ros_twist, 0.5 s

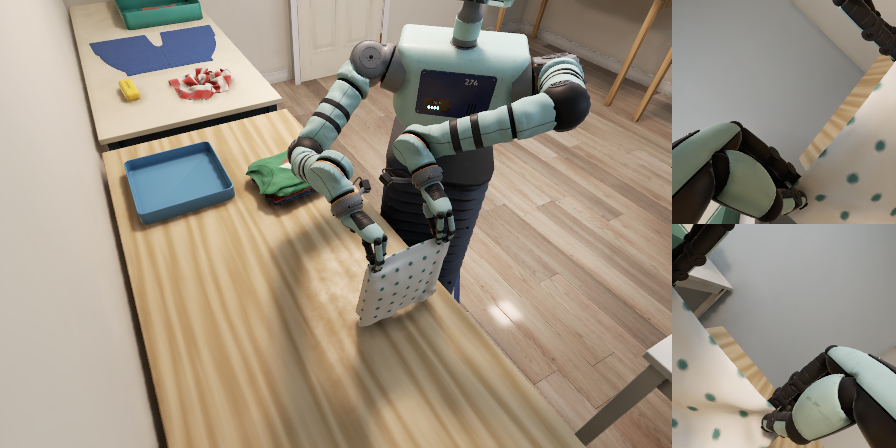R 624 -117 219, 27 25 -93, 64 68 36, 0, tips 12 29 105, 18 41 105, 3 43 105. L 523 1 221, 26 25 -93, -78 -51 -36, 1, tips 12 -28 105, 18 -41 105, 2 -41 105. Base. Camera 1170 -85 851, -70 -15 -69, -22 98 1

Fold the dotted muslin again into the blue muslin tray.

right_twist: {linear: {x: 0.001, y: -0.006, z: 0.063}, angular: {x: 0.09, y: -0.10, z: -0.06}}
right_gripper: {position: 0.000}
right_thumb: {thumb_x: 0.000, thumb_y: 0.000, thumb_z: 0.000}
right_index: {index_x: 0.000, index_y: 0.000, index_z: 0.000}
right_middle: {middle_x: 0.000, middle_y: 0.000, middle_z: 0.000}
left_twist: {linear: {x: 0.008, y: 0.000, z: 0.063}, angular: {x: 0.08, y: -0.10, z: -0.07}}
left_gripper: {position: 0.000}
left_thumb: {thumb_x: 0.000, thumb_y: 0.000, thumb_z: 0.000}
left_index: {index_x: 0.000, index_y: 0.000, index_z: 0.000}
left_middle: {middle_x: 0.000, middle_y: 0.000, middle_z: 0.000}
cmd_vel: {linear: {x: 0.000, y: 0.000}, angular: {z: 0.000}}
